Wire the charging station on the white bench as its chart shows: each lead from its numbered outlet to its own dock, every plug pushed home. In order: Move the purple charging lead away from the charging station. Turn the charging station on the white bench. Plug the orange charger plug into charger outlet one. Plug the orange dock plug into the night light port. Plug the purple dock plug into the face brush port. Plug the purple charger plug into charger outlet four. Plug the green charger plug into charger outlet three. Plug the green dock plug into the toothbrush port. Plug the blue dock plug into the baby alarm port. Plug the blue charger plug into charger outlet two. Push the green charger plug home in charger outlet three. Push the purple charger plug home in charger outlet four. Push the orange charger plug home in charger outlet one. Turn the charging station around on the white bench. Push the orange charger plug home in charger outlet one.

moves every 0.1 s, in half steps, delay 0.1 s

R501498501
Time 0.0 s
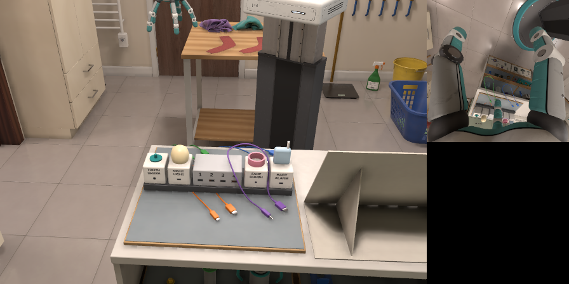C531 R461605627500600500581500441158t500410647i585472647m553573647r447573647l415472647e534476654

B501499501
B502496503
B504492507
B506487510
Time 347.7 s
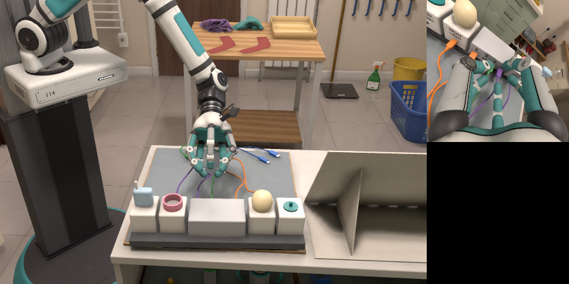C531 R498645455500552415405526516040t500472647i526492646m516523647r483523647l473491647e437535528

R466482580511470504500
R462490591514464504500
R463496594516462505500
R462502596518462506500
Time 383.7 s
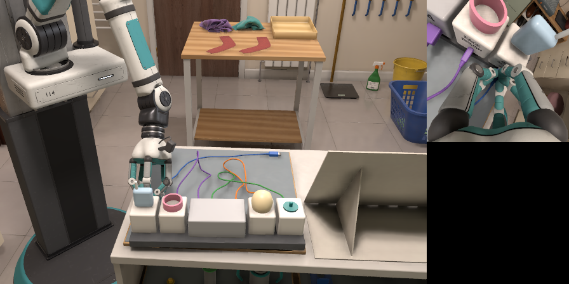C531 R460662445497573432406521526007t500490643i509497643m505508642r494515644l487492643e422526515

hold
Rr503490495
hold
hold
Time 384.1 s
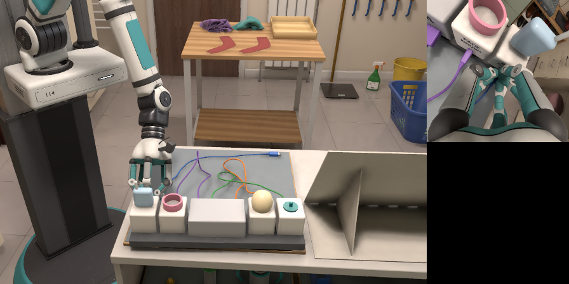C531 R460662444497573432406521526007t500490643i509497643m505508642r494514644l487492643e422526515

hold
hold
hold
hold
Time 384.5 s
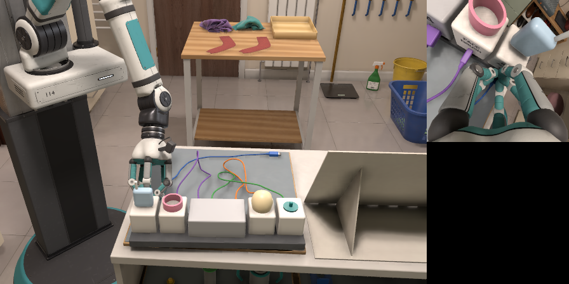C531 R460662444497573432406521526007t500490643i509497643m504508642r494515644l487492643e422526515

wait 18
R496498502
R498500508
R499500518
R499500525
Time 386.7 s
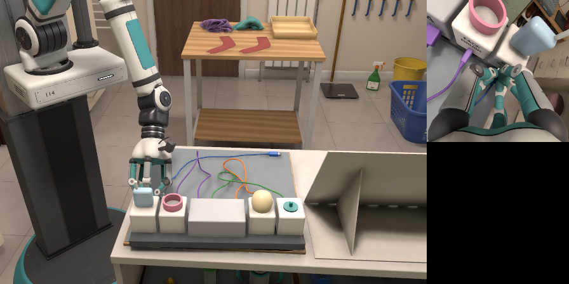C531 R460662445497573432406521526007t500490643i509497643m505508642r494514644l487492643e422526515

R500502535501500498500
R502508543505500499500
R504512549
R504512551504500500500
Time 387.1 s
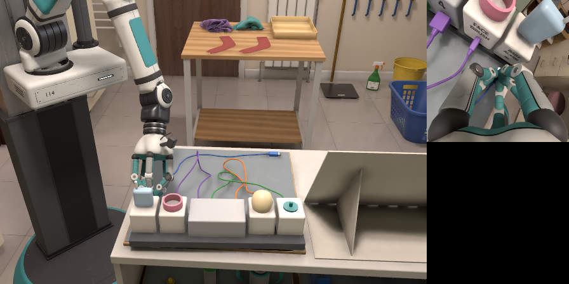C531 R461663452498574433406521527007t500490643i509497643m505508642r494514644l487492643e423525518

R503512553507500500500
R504512549507498500500
R503514530
R501514510
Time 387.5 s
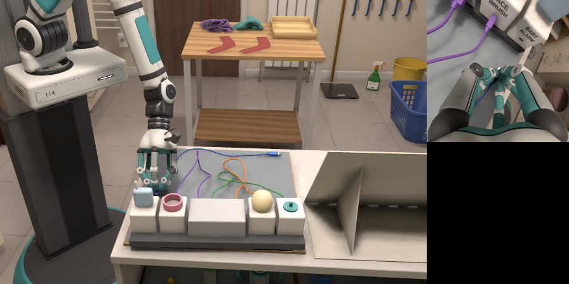C531 R462666463498577436406520527007t500490643i509497643m505508642r494514644l487492643e425525523

R498510499
R497506498
R497504501
R497502501
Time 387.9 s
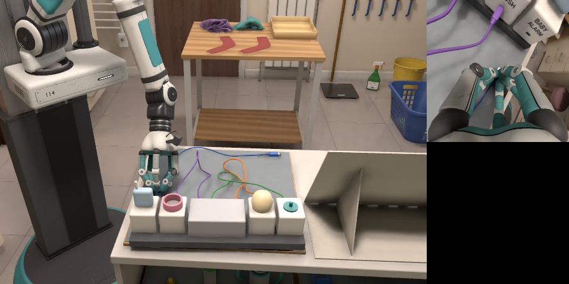C531 R463669464498577436406520527007t500490643i509497643m505508642r494514644l487492643e427527522

Rl507507496
hold
hold
Rr503490495l506506496
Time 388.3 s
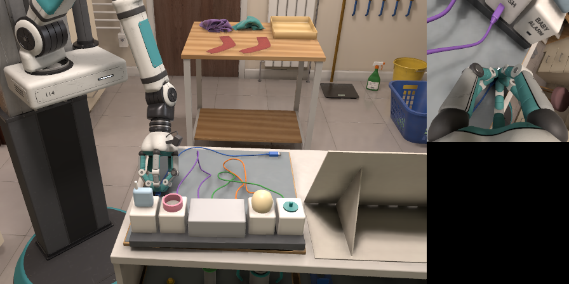C531 R463669464498577436406520527007t500490643i509497643m505508642r495514644l488492643e427527522

R497496501t500500499i497501498m499498499r501493497l503504498
R498494499t500492502i507498501m505506502r496500500l495502501
R498494499t500486503i514496503m510512504r492506502l489500503
R497492498t500487503i514496504m509512504r491506503l489500503
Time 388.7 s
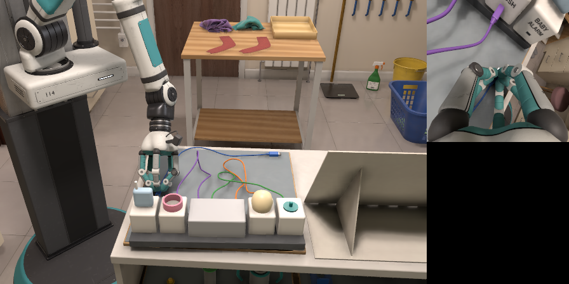C531 R463669464498577436406520527009t500488643i511496643m506508643r494514644l487492644e427527522

R498490496i510497503r492506503l489500503
R498488496r495504502
R497486501r498501500l498500500
R498484503
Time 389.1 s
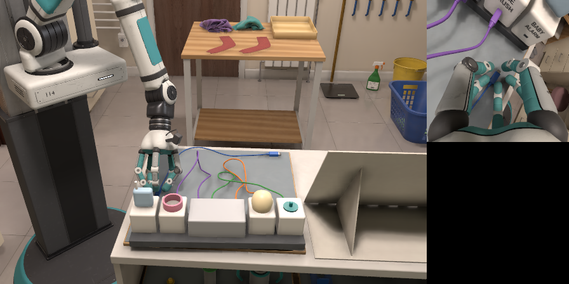C531 R463667464498577436406520527034t500475646i524493647m514520646r485521647l475492647e426526523

R498484503r501499500l501500500
R496488502
hold
hold
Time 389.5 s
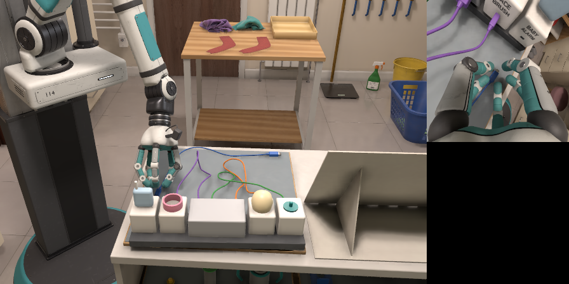C531 R463664464498577436406520527034t500475646i524492647m515520646r485521647l475492647e424524524

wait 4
R498500499
hold
hold
hold
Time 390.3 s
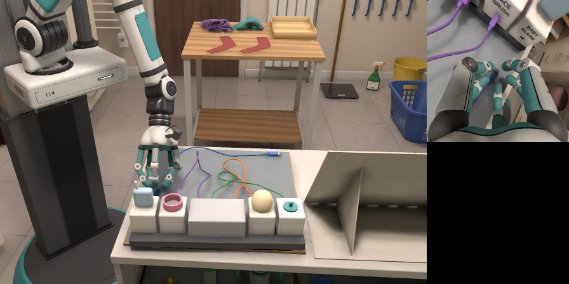C531 R463664464498577436406520527034t500475646i524492647m515520646r485520647l476492647e424524524

R497504501498514499500
R497510501497526501500
R499516497499520502500
R499518495500508500500t500501500i498500500m499499500r501498500l502500500
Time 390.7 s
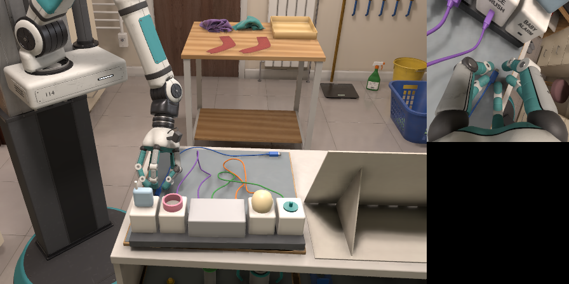C531 R463666464490576436409520537034t500475646i524492647m515520646r485520647l476492647e427526524

R497512498t500502500
R496506502t500503499i495502498m497496498r503495498l505502498
R499506506t500507497i490503495m494492495r505491495l509504496
R499506506t500507497i490503495m494492495r505492495l508504496
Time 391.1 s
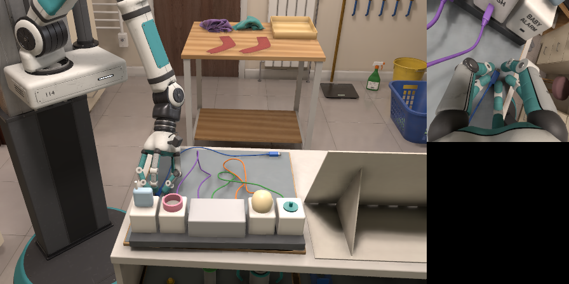C531 R463669464489576436410520539028t500477646i521493646m513518646r489518646l480492645e429529523

R499504506t500508497i489503495m493491495r506490495l510505495
R497502505t500505497r504490495l509506495
R498500503i495502498m497495498
Rt500501499
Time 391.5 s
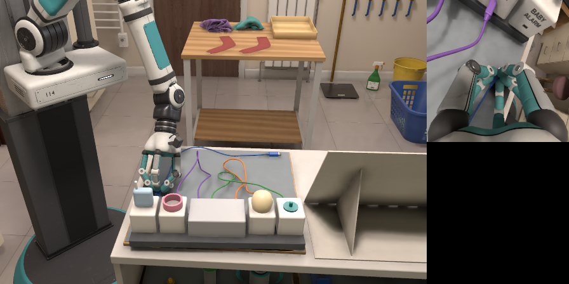C531 R463670465490576436410520539011t500485642i510496641m507509641r494514643l487491643e430529523

Rt500498501i502500500m501501500r499495498l502505498
Rt500500501i500501499m499499499r500493497l504506497
Rt500501500i498501499m499498499r501492497l505506497
Rt500502499m498498499r501491496l505506496
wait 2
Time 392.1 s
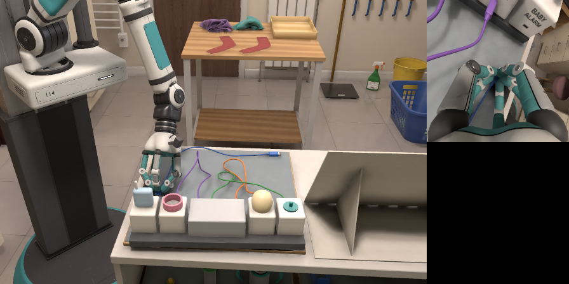C531 R463670465490576436410520539011t500485642i510496641m507509641r494514643l487491643e430529523

hold
hold
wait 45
R497492501
R497484501
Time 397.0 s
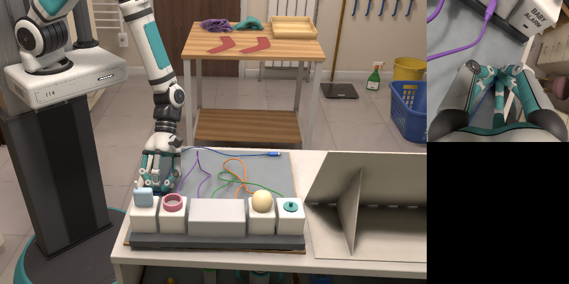C531 R463670465490576436410520539011t500486642i510496641m506509641r494514643l487491642e430529523

R498476499
R498472499
R496480500
hold
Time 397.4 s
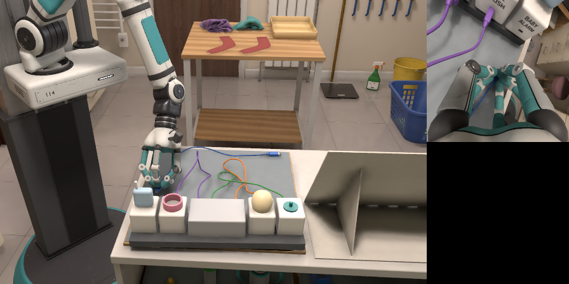C531 R463666465490576436410520539011t500486642i510496641m506509641r494514643l487491642e428526524

R498498499
hold
hold
hold
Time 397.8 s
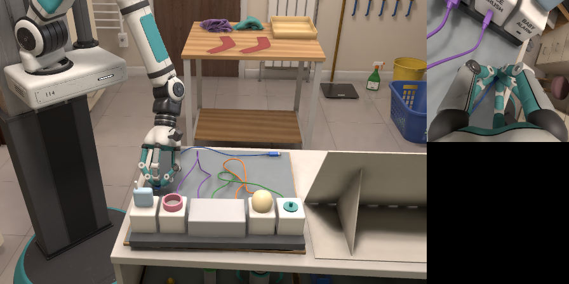C531 R463665465490576436410520539011t500486642i510496641m506509641r494514643l487491642e427526524

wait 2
R496496495498498499500
R494492487497496501500
R491490469493492500500
R489492452487488502500
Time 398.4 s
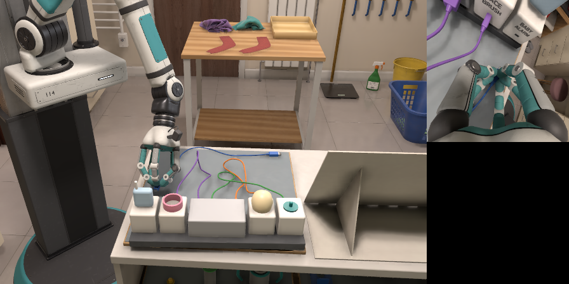C531 R463664463491575435409520536011t500486642i510496641m506509641r494514643l487491642e427526524

R487494439487484502500
R488496437488486500500
R490496450491490499500
R494496466496494500500
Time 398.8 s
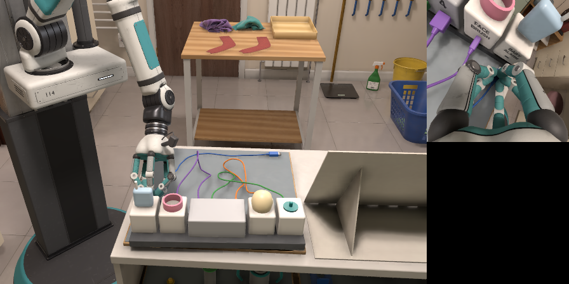C531 R461663450497569428406522526011t500486642i510496641m506509641r494514643l487491642e425527518

R495496481
R496498491
hold
hold
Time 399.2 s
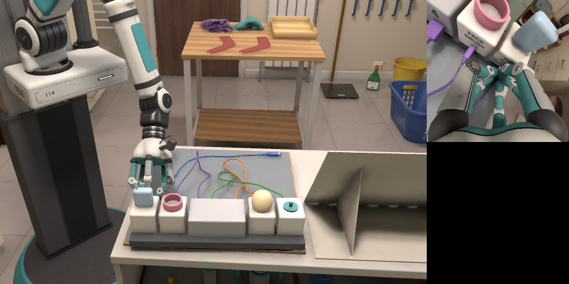C531 R460663446498569427405522524011t500486642i510496641m506509641r494514643l487491642e424528516

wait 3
R498496499
R498496496
R498496496
R498496496
hold
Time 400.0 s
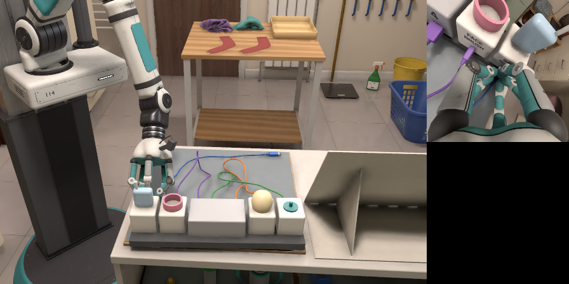C531 R460662446498569427405522524011t500486642i510496641m506509641r494514643l487491642e424528516

hold
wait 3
R497498498
hold
hold
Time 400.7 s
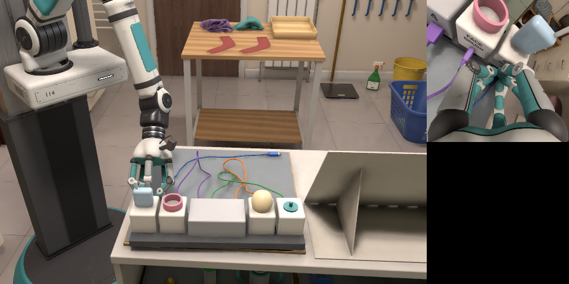C531 R460662445498569427405522524011t500486642i510496641m506509641r494514643l487491642e424528515

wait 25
R497498498
hold
hold
hold
hold
R498500496
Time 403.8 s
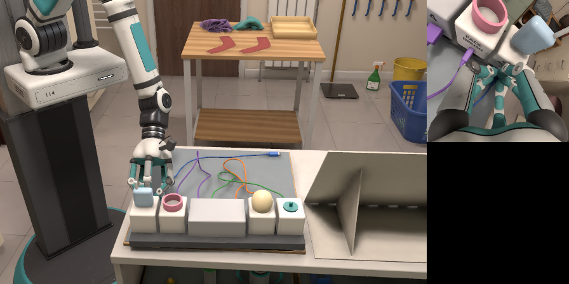C531 R460662445498569427405522524011t500486642i510496641m506509641r494514643l487491642e424528515

hold
R498498499
hold
hold
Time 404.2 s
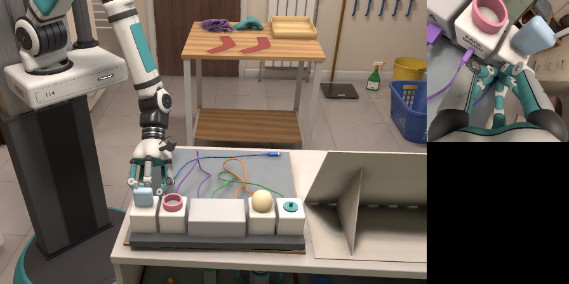C531 R460662445498569427405522524011t500486642i510496641m506509641r494514643l487491642e424528515

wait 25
R497498498
hold
hold
R498498496
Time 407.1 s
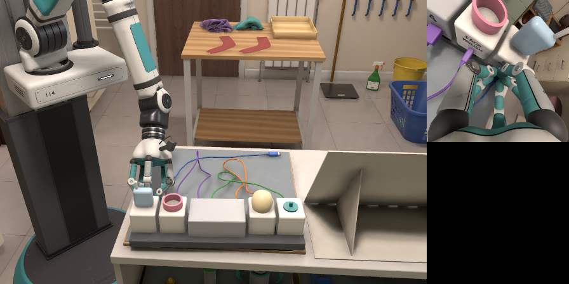C531 R460662445498569427405522524011t500486642i510496641m506509641r494514643l487491642e424528515

hold
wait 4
R497498498498500499500
R497498498496500500500
R498498499491500499500
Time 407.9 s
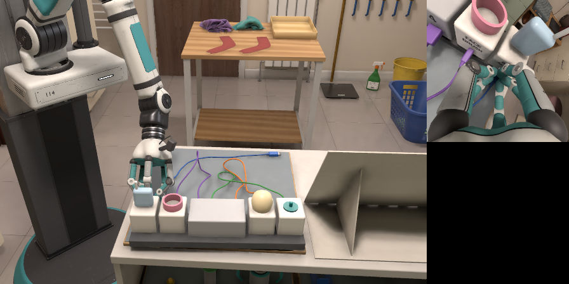C531 R460662445498568427405523524011t500486642i510496641m506509641r494514643l487491642e424528515

R498496499488500500500
R497496498490500501500
R497498498490500501500
R498498499488500500500
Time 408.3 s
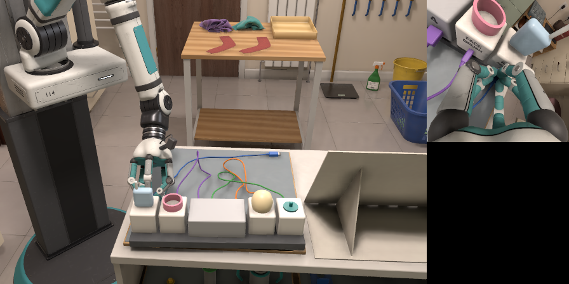C531 R460662445498564423405524522011t500486642i510496641m506509641r494514643l487491642e426529516

R498498499488500500500
R497498498491500499500
hold
hold
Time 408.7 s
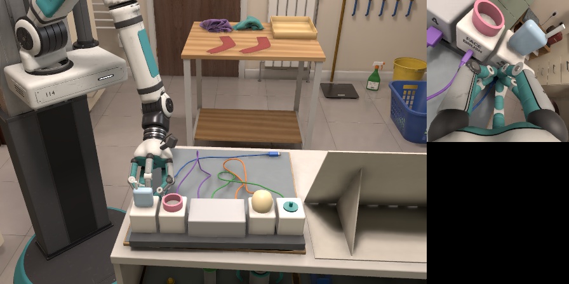C531 R460661445498558418405525520011t500486642i510496641m506509641r494514643l487491642e428531516

hold
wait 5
R497498498498500499500
hold
hold
